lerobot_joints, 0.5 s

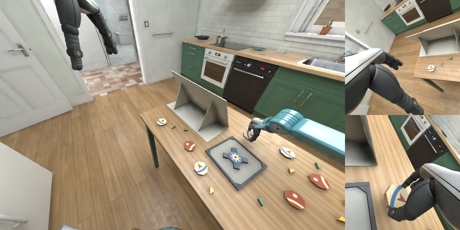R joints 74 51 -78 89 46 -60 56, 604 -313 64, -1 0 -100, 99 -15 -1, 36, tips 15 12 124, 15 81 125, 6 45 63. L joints 123 50 -56 113 92 -115 61, 401 235 468, 0 0 -100, -100 0 0, 96, tips 15 12 123, 21 -106 124, 4 -106 125. Torso joints 298. Base. Camera 154 15 540, 73 14 -67, 19 -98 0
{"right_j1.pos": 74.5, "right_j2.pos": 51.1, "right_j3.pos": -78.1, "right_j4.pos": 89.2, "right_j5.pos": 45.9, "right_j6.pos": -59.9, "right_j7.pos": 55.7, "right_grip.pos": 37, "right_thumb_x.pos": 15.0, "right_thumb_y.pos": 12.3, "right_thumb_z.pos": 124.2, "right_index_x.pos": 14.6, "right_index_y.pos": 81.2, "right_index_z.pos": 125.2, "right_middle_x.pos": 6.1, "right_middle_y.pos": 44.7, "right_middle_z.pos": 62.8, "left_j1.pos": 122.6, "left_j2.pos": 50.3, "left_j3.pos": -56.3, "left_j4.pos": 113.5, "left_j5.pos": 92.4, "left_j6.pos": -115.4, "left_j7.pos": 61.4, "left_grip.pos": 100, "left_thumb_x.pos": 15.2, "left_thumb_y.pos": 12.0, "left_thumb_z.pos": 123.1, "left_index_x.pos": 21.2, "left_index_y.pos": -105.7, "left_index_z.pos": 124.2, "left_middle_x.pos": 4.1, "left_middle_y.pos": -106.2, "left_middle_z.pos": 125.3, "t1.pos": 297.8, "forward.pos": 0.0, "left.pos": 0.0, "turn_left.pos": 0.0}

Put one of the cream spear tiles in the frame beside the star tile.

{"right_j1.pos": 70.0, "right_j2.pos": 33.7, "right_j3.pos": -76.9, "right_j4.pos": 99.1, "right_j5.pos": 31.4, "right_j6.pos": -100.7, "right_j7.pos": 103.1, "right_grip.pos": 21, "right_thumb_x.pos": 15.2, "right_thumb_y.pos": 23.2, "right_thumb_z.pos": 123.4, "right_index_x.pos": 15.5, "right_index_y.pos": 70.5, "right_index_z.pos": 124.5, "right_middle_x.pos": 6.1, "right_middle_y.pos": 44.8, "right_middle_z.pos": 62.4, "left_j1.pos": 122.6, "left_j2.pos": 50.3, "left_j3.pos": -56.3, "left_j4.pos": 113.5, "left_j5.pos": 92.4, "left_j6.pos": -115.4, "left_j7.pos": 61.4, "left_grip.pos": 100, "left_thumb_x.pos": 15.2, "left_thumb_y.pos": 12.0, "left_thumb_z.pos": 123.1, "left_index_x.pos": 21.2, "left_index_y.pos": -105.7, "left_index_z.pos": 124.2, "left_middle_x.pos": 4.1, "left_middle_y.pos": -106.2, "left_middle_z.pos": 125.3, "t1.pos": 297.8, "forward.pos": 0.0, "left.pos": -0.1, "turn_left.pos": 0.0}
